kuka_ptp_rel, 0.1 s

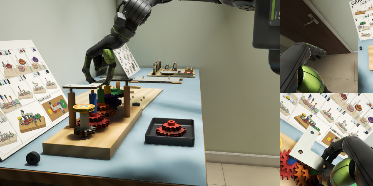R joints 105 62 -120 119 49 -74 101, 476 -319 972, 0 0 -100, 84 -55 0, 27, tips 14 27 124, 23 69 125, 6 69 125, -10 43 56, -22 41 51. L joints 108 6 -63 95 71 -116 81, 424 -45 1273, 0 0 -100, -100 0 0, 96, tips 15 12 123, 21 -106 124, 4 -106 125, -13 -107 122, -28 -104 102. Torso joints 472. Base. Camera 665 493 1108, -35 -91 -20, -93 36 0

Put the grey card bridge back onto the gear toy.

R: PTP_REL {A1 -0.35, A2 0.02, A3 -0.07, A4 -0.12, A5 -0.36, A6 0.23, A7 0.14}
R: GRIP(11.9)
